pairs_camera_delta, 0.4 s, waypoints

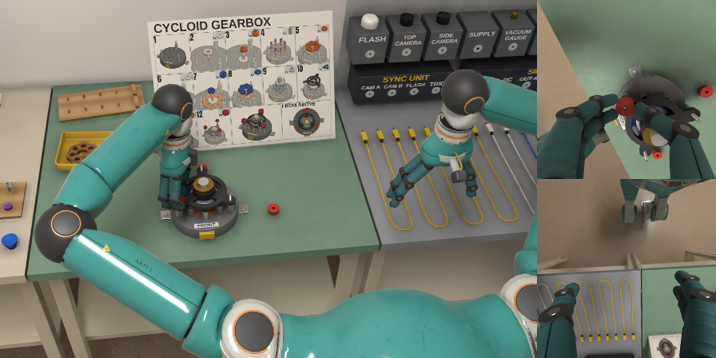R 300 26 1206, -4 69 72, -99 7 -12, 126, tips 0 -75 146, 12 74 147, -12 74 147. L -181 35 1333, -5 72 70, 26 -67 70, 22, tips 0 20 145, 12 -19 146, -12 -19 146. Base. Camera 1081, 4 -69 -72

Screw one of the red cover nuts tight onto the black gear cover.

R: position x=+0 y=+0 z=+0 | L: position x=-2 y=+0 z=+0 rotation rx=+2.1 ry=-38.0 rz=-39.5 grip=+1 thumb thumb_x=+0 thumb_y=+1 thumb_z=+0 index index_x=+0 index_y=+0 index_z=+0 middle middle_x=+0 middle_y=+1 middle_z=+0 | base forward=+0 left=+0 turn_left=+0.0
